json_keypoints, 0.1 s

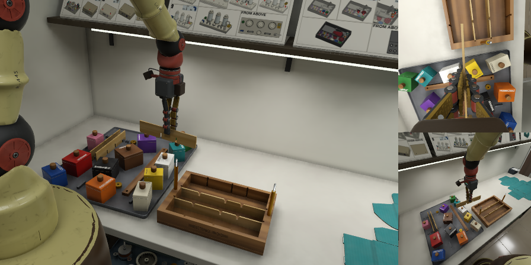R 551 162 1087, 0 1 -100, -95 -32 -1, 3. Base. Camera -55 -549 1545, 65 61 -45, 71 -70 6
{"arm": {"points": [550.8, 161.2, 1207.4, 562.0, 166.0, 1087.5, 540.2, 158.6, 1087.4]}, "base": [0.0, 0.0, 0.000]}

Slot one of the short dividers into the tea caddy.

{"arm": {"points": [558.2, 124.5, 1207.1, 568.1, 126.6, 1087.1, 548.3, 123.6, 1087.1]}}
